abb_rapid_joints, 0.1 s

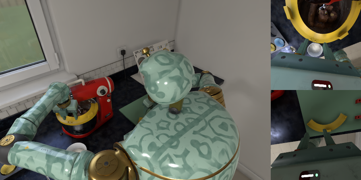R joints 63 59 -77 133 87 -102 -79, 371 -225 136, 27 2 -96, 6 -100 0, 47. L joints 91 41 -88 94 115 -98 46, 521 194 224, 15 -9 -98, -60 -80 -2, 50. Torso joints 459. Base. Camera -191 335 899, 62 -50 -61, -63 -78 0
T_ROB_R: MoveAbsJ [62.7,59.0,-77.1,132.9,87.4,-102.3,-78.8], vmax, fine, tool0;
T_ROB_R: g_MoveTo 47.1;
T_ROB_L: MoveAbsJ [91.0,41.1,-87.9,93.8,114.9,-97.8,45.7], vmax, fine, tool0;
T_ROB_L: g_MoveTo 49.9;
Set_torso [458.6];
Set_base [0.0,0.0,0.0];

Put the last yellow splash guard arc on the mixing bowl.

T_ROB_R: MoveAbsJ [56.8,66.3,-77.1,132.6,81.4,-94.2,-85.2], vmax, fine, tool0;
T_ROB_L: MoveAbsJ [93.9,38.6,-91.7,97.7,114.1,-97.0,67.2], vmax, fine, tool0;
Set_base [0.0,0.1,0.0];
